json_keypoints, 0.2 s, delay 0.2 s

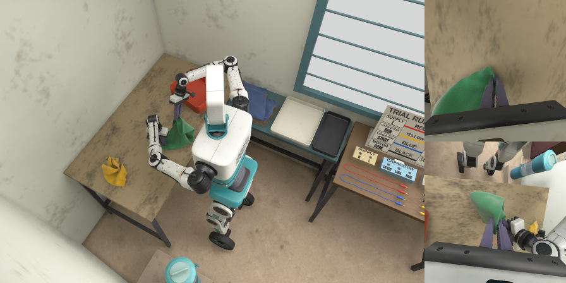R 430 -167 998, 2 42 -91, 17 89 42, 10. L 502 -54 816, -5 -1 -100, 98 20 -5, 5. Base. Camera -322 742 2596, 26 -45 -85, -90 -43 -4
{"right": {"points": [427.5, -218.5, 1106.9, 427.4, -181.0, 991.9, 432.7, -154.0, 1004.7]}, "left": {"points": [508.7, -52.9, 936.3, 514.9, -52.0, 815.7, 490.1, -57.0, 817.1]}, "base": [0.0, 0.0, 0.000]}

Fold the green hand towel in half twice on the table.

{"right": {"points": [423.8, -244.6, 1090.8, 427.5, -183.1, 986.8, 432.4, -160.1, 1004.8]}, "left": {"points": [508.2, -52.4, 933.3, 514.4, -51.0, 812.7, 488.5, -56.3, 814.2]}, "base": [-0.2, 0.0, 0.000]}
